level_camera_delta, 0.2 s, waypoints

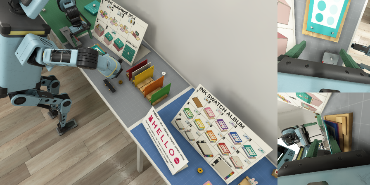R -260 1116 1004, -58 21 79, 12 98 -17, 36. L -380 1104 1123, 16 97 -20, -79 0 -61, 110. Base. Camera 1168, 0 84 54, 100 0 0

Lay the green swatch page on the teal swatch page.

R512498476483514489500 L499499500
